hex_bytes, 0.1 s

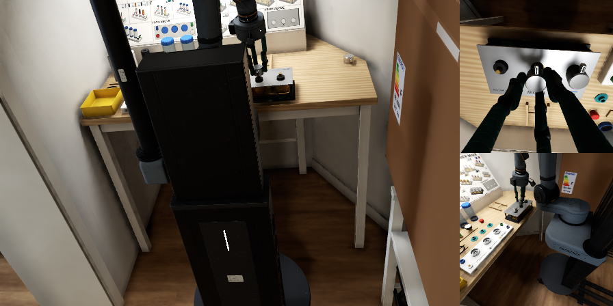R -7 692 1392, 5 99 16, -77 14 -63, 37. Base. Camera 1632, -9 60 79, 99 15 0

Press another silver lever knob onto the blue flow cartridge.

7F37FE81D7D783181AC1A800800800
